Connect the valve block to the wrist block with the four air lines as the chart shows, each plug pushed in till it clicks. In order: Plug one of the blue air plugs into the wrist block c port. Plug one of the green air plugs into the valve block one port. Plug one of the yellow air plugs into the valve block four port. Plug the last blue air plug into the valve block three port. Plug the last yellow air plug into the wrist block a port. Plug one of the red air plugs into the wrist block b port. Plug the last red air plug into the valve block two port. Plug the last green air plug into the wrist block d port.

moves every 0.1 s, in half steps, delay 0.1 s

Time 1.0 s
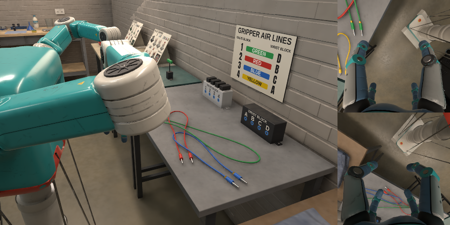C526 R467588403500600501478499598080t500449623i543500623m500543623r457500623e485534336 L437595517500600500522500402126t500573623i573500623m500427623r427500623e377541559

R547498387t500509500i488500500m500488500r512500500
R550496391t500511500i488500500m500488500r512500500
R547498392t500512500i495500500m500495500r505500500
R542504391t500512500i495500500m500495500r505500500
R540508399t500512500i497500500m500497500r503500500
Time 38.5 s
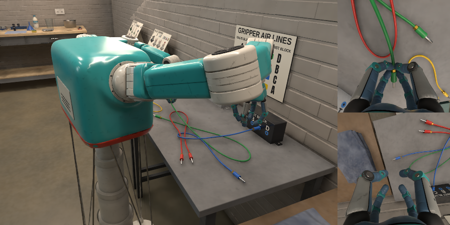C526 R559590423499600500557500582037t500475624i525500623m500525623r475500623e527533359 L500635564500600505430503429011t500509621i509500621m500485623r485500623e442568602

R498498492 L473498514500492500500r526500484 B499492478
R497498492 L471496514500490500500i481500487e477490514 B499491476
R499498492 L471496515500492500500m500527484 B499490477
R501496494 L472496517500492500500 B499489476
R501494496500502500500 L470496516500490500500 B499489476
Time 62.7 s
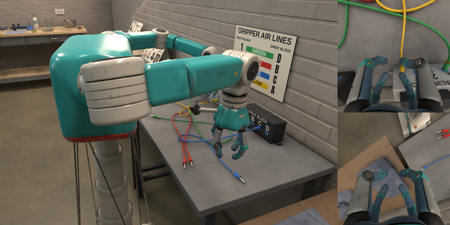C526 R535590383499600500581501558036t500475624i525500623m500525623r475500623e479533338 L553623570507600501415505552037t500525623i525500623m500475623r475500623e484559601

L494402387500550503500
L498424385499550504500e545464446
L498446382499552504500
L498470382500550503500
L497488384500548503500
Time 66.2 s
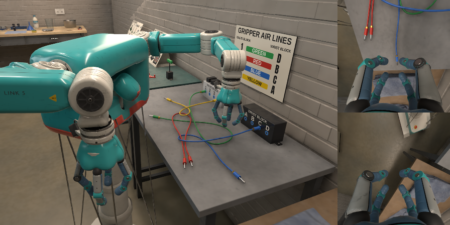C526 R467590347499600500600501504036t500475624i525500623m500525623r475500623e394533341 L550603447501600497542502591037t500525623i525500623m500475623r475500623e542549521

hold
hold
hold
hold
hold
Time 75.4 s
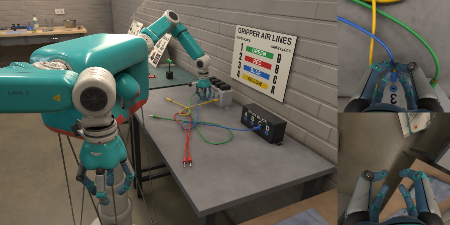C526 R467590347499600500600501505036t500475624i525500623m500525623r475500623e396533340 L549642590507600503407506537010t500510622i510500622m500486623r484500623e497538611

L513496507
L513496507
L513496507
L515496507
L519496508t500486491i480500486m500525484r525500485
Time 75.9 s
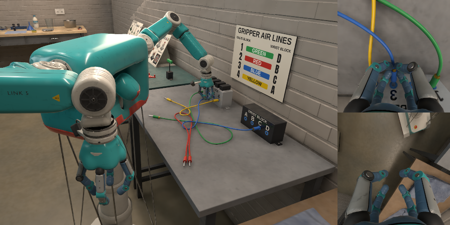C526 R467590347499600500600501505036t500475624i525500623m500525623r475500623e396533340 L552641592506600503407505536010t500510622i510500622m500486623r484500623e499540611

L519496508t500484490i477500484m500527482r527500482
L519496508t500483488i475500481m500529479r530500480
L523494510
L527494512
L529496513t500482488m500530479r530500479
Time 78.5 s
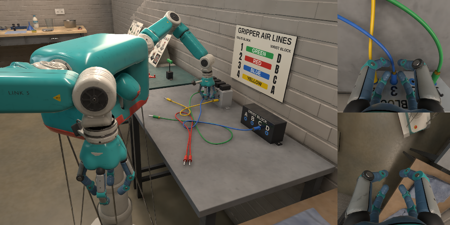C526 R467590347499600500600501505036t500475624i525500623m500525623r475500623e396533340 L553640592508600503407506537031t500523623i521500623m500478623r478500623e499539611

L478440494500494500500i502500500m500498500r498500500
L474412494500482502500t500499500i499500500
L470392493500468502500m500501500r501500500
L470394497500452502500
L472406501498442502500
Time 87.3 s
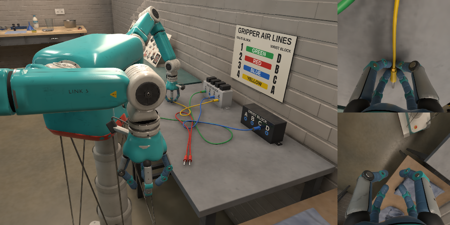C526 R486590353499600500598501519036t500475624i525500623m500525623r475500623e417533335 L502649600498600502499502400018t500514623i515500623m500483624r484500624e470534619

L499498502t500471478i462500465m500542461r542500461
Lt500475480i466500468
Lt500477483i469500472m500539467r539500467
Lt500482488i475500481m500533476r533500476
L500496500t500483489m500532477r532500477
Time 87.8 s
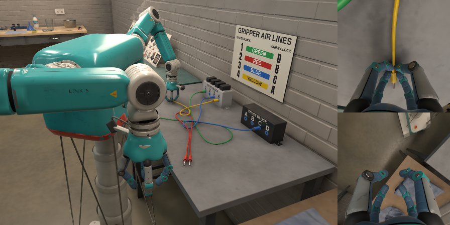C526 R486590353499600500598501519036t500475624i525500623m500525623r475500623e417533335 L501649601497600503499503400011t500509620i508500620m500485622r486500622e470534619

L500490500i475500481
L500480500t500483488
L500462500
L502450494500504500500
L513446476500514500500
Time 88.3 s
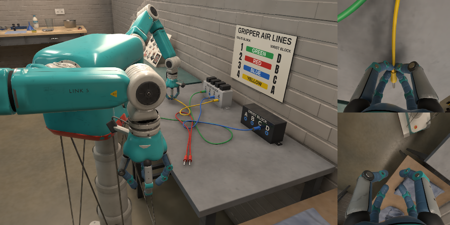C526 R486590353499600500598501519036t500475624i525500623m500525623r475500623e417533335 L502644601497600503499503400011t500509620i509500620m500485622r486500622e468531619

L526448459500526500500
L541464435500544500500
L557482414500558500500
L567492396502568501500
L572494387502574501500
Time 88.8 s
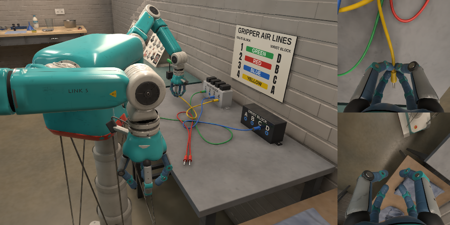C526 R486590353499600500598501519036t500475624i525500623m500525623r475500623e417533335 L512635584499600504461503408011t500509620i508500620m500485622r486500622e470532618

L575496384503576500500e612572478
L576498383503576500500e618570460
L574498382501576498500e614562446
Re500500500 L571496382501574498500e607554432
L573496383503574497500
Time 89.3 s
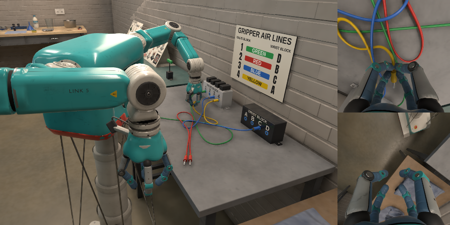C526 R487590353499600500598500519036t500475624i525500623m500525623r475500623e417532335 L535635548503600506407505463011t500509620i508500620m500485622r486500623e506554606

L574500384503576497500
L588500394501574498500
L596504409501568498500t500481487i474500479m500534474r534500474
L595512431500556497500t500479484i471500475m500537470r537500469
L589518456500542497500t500476481i469500471m500539465r540500464e533516438
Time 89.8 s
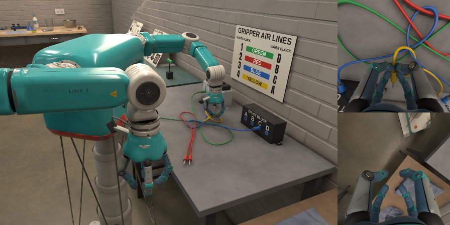C526 R487590353499600500598501519036t500475624i525500623m500525623r475500623e416533335 L556636522507600505403506523010t500509620i507500619m500485622r486500623e523562586

L574520482500526497500t500475479i468500468m500540462r541500461e521512455
L557514499500514497500t500476480i468500469m500540463
L534510506r541500462
L516502506
hold
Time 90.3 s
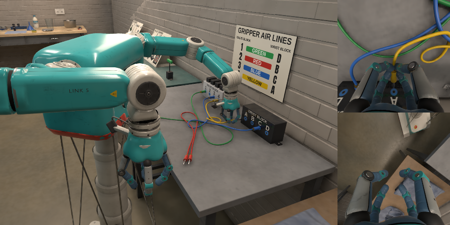C526 R487590353499600500598501519036t500475624i525500623m500525623r475500623e417533335 L572641519509600504408507540010t500509620i507500619m500486622r486500623e528566574

L502496501
hold
hold
hold
L502496501
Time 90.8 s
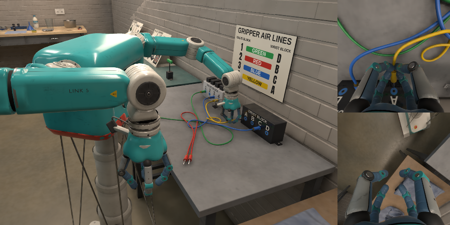C526 R486590353499600500598501519036t500475624i525500623m500525623r475500623e417533335 L572641519509599504408507540010t500509620i507500619m500486622r486500623e529566574

L505496504500498500500
L509498505
L512498505500498500500
L513498506
L515496508499498502500
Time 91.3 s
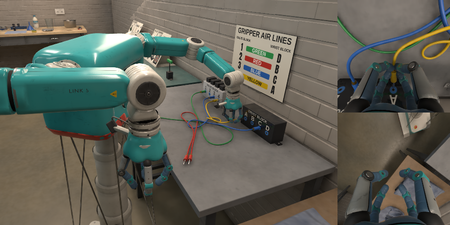C526 R486590353499600500598501519036t500475624i525500623m500525623r475500623e417533335 L575641520509600504408507538010t500509620i507500619m500486622r486500623e529566574

L515496508
L514496505
L514496505
L513496506
L513496506
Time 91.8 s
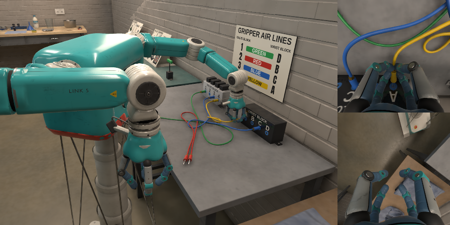C526 R486590353499600500598501519036t500475624i525500623m500525623r475500623e417533335 L579641522508600504408506538010t500509620i507500619m500486622r486500623e529567573

L513496506
L516494509
L518494510
L519496509
L521494510
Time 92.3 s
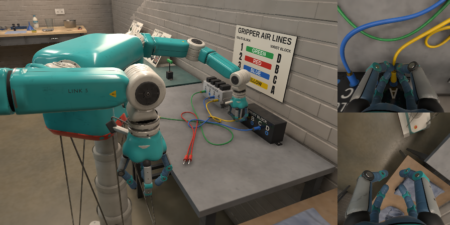C526 R486590353499600500598501519036t500475624i525500623m500525623r475500623e417533335 L582641523507600503408506538010t500509620i507500619m500486622r486500622e530567571

L524494513
L529494515
L531496516
L528494514
L524494513
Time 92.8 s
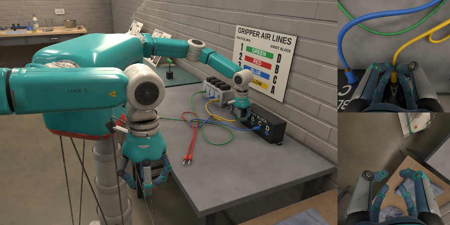C526 R486590353499600500598500519036t500475624i525500623m500525623r475500623e417533335 L585641524507600503408505538010t500509620i507500619m500486622r486500622e530568569

hold
hold
L513494509
L506494505
L497494503
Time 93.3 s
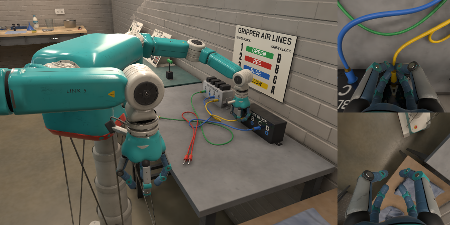C526 R486590353499600500598501519036t500475624i525500623m500525623r475500623e417533335 L585641524507600503408505538010t500509620i507500619m500486622r486500622e530568569

L490494499
L490494496
Li469500470
hold
hold
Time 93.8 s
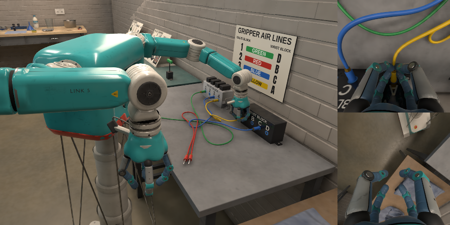C526 R487590353499600500598501519036t500475624i525500623m500525623r475500623e417533335 L584641524508600504408506538010t500509620i507500619m500486622r486500623e530568571

L490496496t500479483i472500474m500537468r538500467
L487494497t500492493i487500490m500522485r522500485
L483494495500500500500t500509501i509500502m500499498r499500498
L480492493t500515503i517500504m500490501r490500501
L477482490t500517503i519500504m500490500r489500500
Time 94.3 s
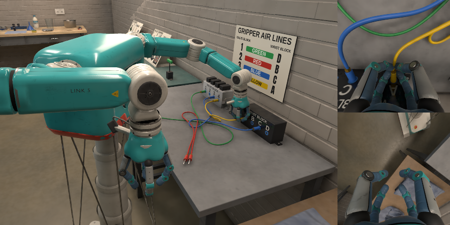C526 R487590353499600500598501519036t500475624i525500623m500525623r475500623e417533335 L584641524509600504408507538017t500513620i510500619m500483622r484500622e529567571

L478468489t500513503i516500503m500491501r490500501
L478458489500502500500t500504501i506500501m500496500r496500500
L472454483500508500500t500499500m500499500
L460456470500522500500i498500500m500501500r501500500
L449462458499536502500t500498500
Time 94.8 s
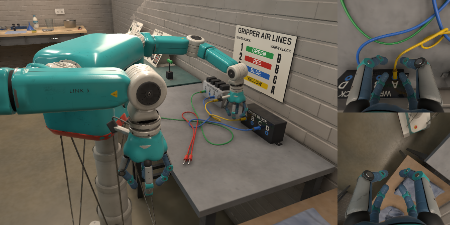C526 R487590353499600500598501519036t500475624i525500623m500525623r475500623e417533335 L577632520509600503410507542038t500526623i526500623m500474623r474500623e529563574

L441478446500550503500
L439492439500560503500e507494482
L438498435500566503500e510496477
L437496432502568501500e511500472
L434496432502566501500e512504465
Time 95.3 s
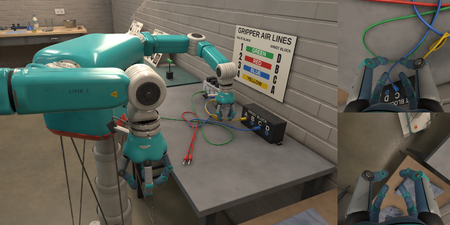C526 R486591353499600500598501519036t500475624i525500623m500525623r475500623e417533335 L560629504508600499443505582036t500525623i525500623m500475623r475500623e530560572

L434496432500566503500e513502458
L434498432500568503500
L437498432500568503500
L437496432502566501500
L436498433502566501500
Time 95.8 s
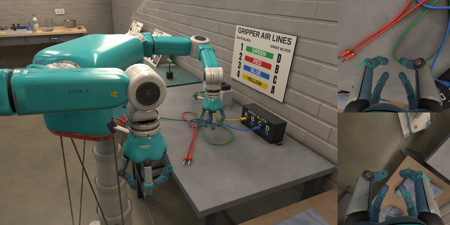C526 R486590353499600500598501519036t500475624i525500623m500525623r475500623e416533335 L542629485504600496504504600036t500525623i525500623m500475623r475500623e533561560

L438496435500568500500
L438496435500566500500
L438496435502566501500
L442498436502564501500e498496426
L445502441503558500500
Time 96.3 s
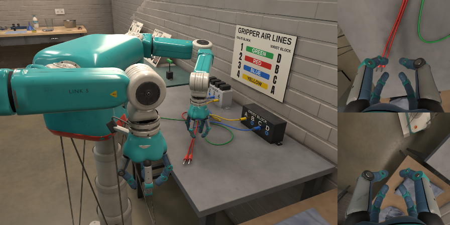C526 R486590353499600500598501519036t500475624i525500623m500525623r475500623e416533335 L525629467501600496563503578036t500525623i525500623m500475623r475500623e535563542

L451504449501550498500
L461506463500538500500
L471502475500528500500
L483500486500516500500
L491498492500506500500
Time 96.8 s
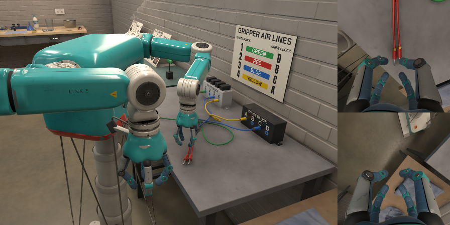C526 R486590353499600500598501519036t500475624i525500623m500525623r475500623e416533335 L514631456500600497588502548036t500525623i525500623m500475623r475500623e533563527

hold
hold
hold
L498500493t500495500i492500500m500508500r508500500
L495506482i490500500m500510500r510500500
L491518465503500500500t500494500i495500500m500505500r505500500
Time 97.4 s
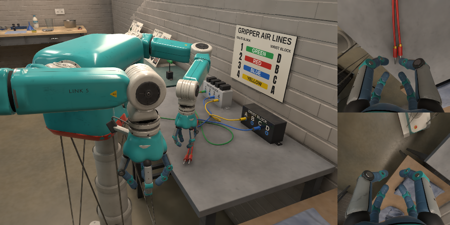C526 R486590353499600500598501519036t500475624i525500623m500525623r475500623e416533335 L514631455499600497588502547031t500522623i522500623m500478623r478500623e532564526

L490530451503498500500t500494500i495500500m500505500r505500500
L488538447501496498500t500497498i495500498m500504498r505500498
L491542452503498497500t500489494i482500491m500517491r518500491
L495544466t500496498i494500497m500506497r506500497
L496542480t500491496i488500494m500512494r512500494
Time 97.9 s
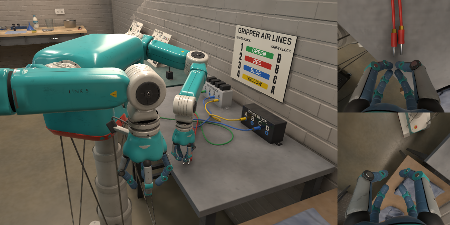C526 R486590353499600500598501519036t500475624i525500623m500525623r475500623e416533335 L511642442500600500587500548007t500512620i508500619m500491619r492500619e526570512

L497534492500498500500t500487493i484500489m500517489r516500489
L497524500i483500489
L501512508t500507504i509500505m500492505r491500505
L504502517
L506498524m500493504
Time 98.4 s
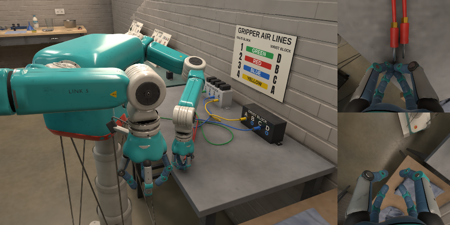C526 R486590353499600500598501519036t500475624i525500623m500525623r475500623e416533335 L511649442500600500587500549007t500510621i508500620m500491621r492500620e524575510

L505496525
L504496522
L500498516
L499498507
hold
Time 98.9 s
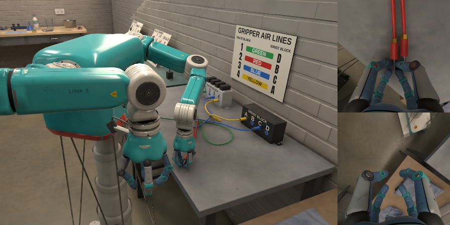C526 R486590353499600500598501519036t500475624i525500623m500525623r475500623e416533335 L512649447500600500587500549016t500515623i514500623m500486623r486500623e526575515

Li501500500
Lm500499500
Lt500504500i506500500m500494500r495500500
L499496502t500513500i513500500m500484500r486500500
Lt500521500i521500500m500473499r474500499
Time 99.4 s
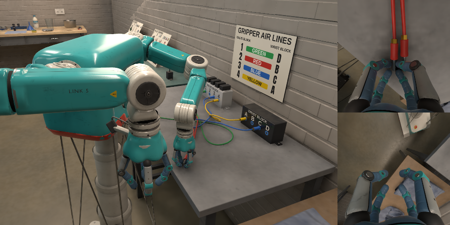C526 R486590353499600500598501519036t500475624i525500623m500525623r475500623e416533335 L513649447500600500587500549020t500517623i517500623m500483623r484500623e526575515

Lt500526500i526500500m500471499r472500500
Lt500520500i522500500m500479500r479500500
Lm500490500
hold
hold
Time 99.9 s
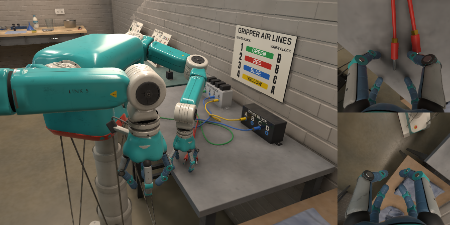C526 R486590353499600500598501519036t500475624i525500623m500525623r475500623e416533335 L512649447500600500587500549079t500546623i545500623m500454623r454500623e526575515

hold
hold
hold
hold
hold
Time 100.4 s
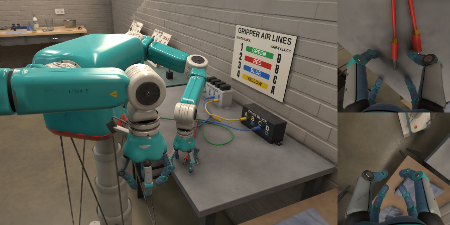C526 R486590353499600500598501519036t500475624i525500623m500525623r475500623e416533335 L512649447500600500587500549080t500546623i547500623m500453623r453500623e526575515

L499486502
L499472507497500500500
L504456522e518470529
L510448538496500502500e523462544
L511452542
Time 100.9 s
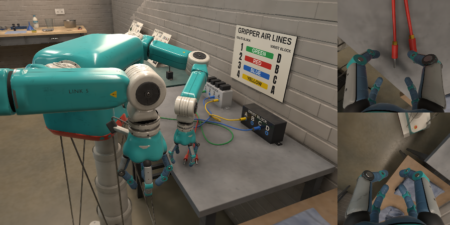C526 R486590353499600500598501519036t500475624i525500623m500525623r475500623e417533335 L513643450500600498587501549080t500547623i547500623m500453623r453500623e528572518

L510464540497500500500
L508480528
L504492514
hold
L499498502
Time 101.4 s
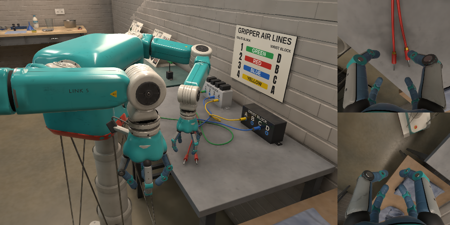C526 R486590353499600500598501519036t500475624i525500623m500525623r475500623e417533335 L516637458500600496587502549080t500547623i547500623m500453623r453500623e532566528

hold
hold
L499496502
hold
L499498502t500491500i491500500m500509500r509500500
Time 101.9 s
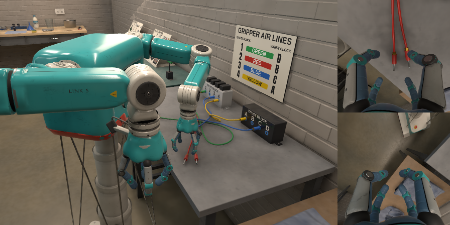C526 R486590353499600500598501519036t500475624i525500623m500525623r475500623e417533335 L515637458500600496587502549080t500547623i547500623m500453623r453500623e532567528

L500504503t500488500i488500500m500512500r512500500
L502512507t500488500i488500500m500512500r512500500
L505524512502502501500t500488500i488500500m500512500r512500500
L507532514t500489500i488500500m500512500r512500500
L505538510t500496499i494500499m500506499r506500499
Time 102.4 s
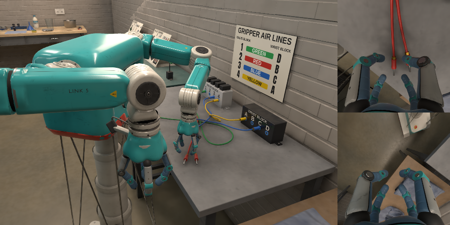C526 R486590353499600500598501519036t500475624i525500623m500525623r475500623e417533335 L516642460499600497587502548049t500531623i532500623m500468623r468500623e532568529

L502536507t500485494i478500492m500521492r522500492
L497528503t500498499i497500499m500503499r503500499
L498516499t500488496i484500494m500516494r516500494
L498506499t500505503i507500504m500494504r493500504
L499500502t500497500i494500499m500506499r506500499
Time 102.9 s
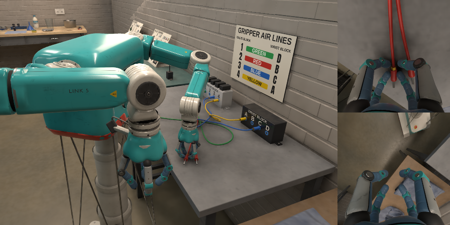C526 R486590353499600500598501519036t500475624i525500623m500525623r475500623e417533335 L517650461499600497588502548021t500518620i516500619m500483619r483500619e531574530

Lt500507503i509500504m500491504r491500504
Lm500491503
Lt500507503m500489504r491500503
Lt500506502i506500501m500496501
L500500503t500494501i493500501m500509500r508500500
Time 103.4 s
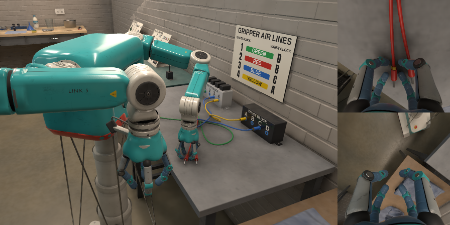C526 R486590353499600500598501519036t500475624i525500623m500525623r475500623e417533335 L517649461499600497588502548035t500523622i522500622m500475623r475500623e531574530

L502502507t500489501i490500501m500513500r513500500
L501502508t500489500i489500500m500513499r513500499
Lt500493497i490500496m500512495r512500495
Lt500485489i476500483m500527482r527500482
Lt500477484i467500475m500536473r536500473
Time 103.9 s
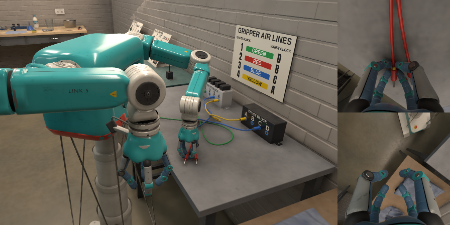C526 R486590353499600500598501519036t500475624i525500623m500525623r475500623e417533335 L517649461499600497588502548016t500513622i513500622m500484623r484500623e531574531

Lt500473481i464500469m500540466r540500466
Lt500472479i463500466m500541463r542500463
Lm500541462r542500462
Li465500466
hold
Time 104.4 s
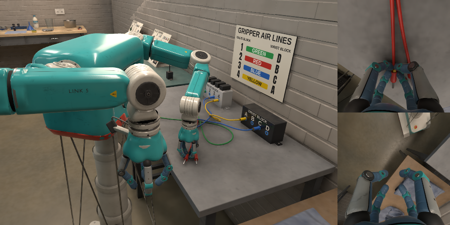C526 R486590353499600500598501519036t500475624i525500623m500525623r475500623e417533335 L517650462499600497588502548009t500509620i509500620m500487622r485500622e531574531

L499496502
L499490502
L499472502t500476481i467500469m500538466r540500465
L502448501500498500500t500481487i472500478m500533475r535500474
L505430504500492500500t500482488i473500480m500532477r533500476
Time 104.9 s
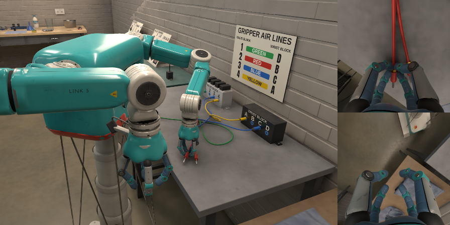C526 R487590353499600500598501519036t500475624i525500623m500525623r475500623e417533335 L517646462499600497587502548010t500509620i509500620m500487622r485500623e532572531

L511418509500482500500
L521414518500468500500i473500480
L532412530500452500500m500532477r533500476e508446539
L539414537500440500500t500482488i474500480m500531477r533500477e506448548
L544420544498430499500t500483489i474500481m500531478r532500478e504452554
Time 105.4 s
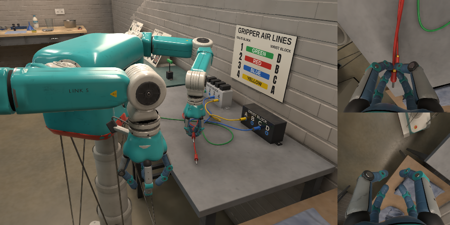C526 R487590353499600500598501519036t500475624i525500623m500525623r475500623e417533335 L524624467500600497569502572010t500510621i509500621m500486623r485500623e534560538

L549440548498424499500e499464555
L553464549497422500500i475500482e496476553
L553484549498422499500m500530479e496490550
L553500552498424499500r531500478e495500546
L554514550498424499500t500484490r531500479
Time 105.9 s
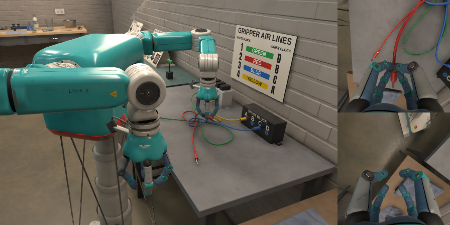C526 R487590353499600500598501519036t500475624i525500623m500525623r475500623e416533335 L538613480504600496504504600010t500509621i510500621m500486623r485500623e534552553

L553532552500422497500i476500483m500529480
L554540550500422497500
L550552552500422497500
L556558554500424497500t500485490m500529481r530500480
L569560555500430497500
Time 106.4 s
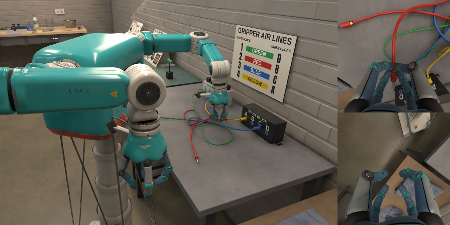C526 R486590353499600500598501519036t500475624i525500623m500525623r475500623e417533335 L553625494508600500435505576010t500509621i510500621m500486623r485500623e533557562

L576558553501440496500
L575554545501454496500t500484490i475500482m500530479r531500479e500526494
L569542536501470498500t500482488i473500479m500533476r533500476
L557524529500484497500t500480485i470500475m500535472r536500472
L540510521500494497500t500479485i469500474m500536471r537500471
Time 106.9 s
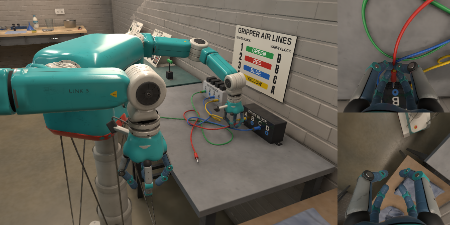C526 R487590353499600500598501519036t500475624i525500623m500525623r475500623e417533335 L574640506509600504409506541010t500509621i510500621m500486623r485500623e532565563

L522502511t500482487i472500478m500533475r534500475
L510496504t500486491i478500485m500527482r528500482
hold
hold
L499496502
hold
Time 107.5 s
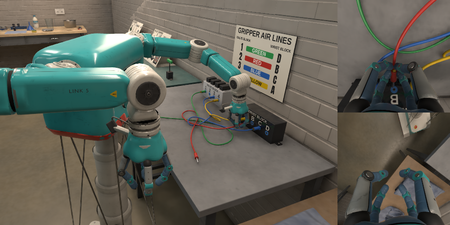C526 R487590353499600500598501519036t500475624i525500623m500525623r475500623e417533335 L578641508509599504408507540010t500509621i510500621m500486623r485500623e532567562

hold
hold
L497496500
Lt500487492m500527483
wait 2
Li479500486r527500483
L502496501499498502500
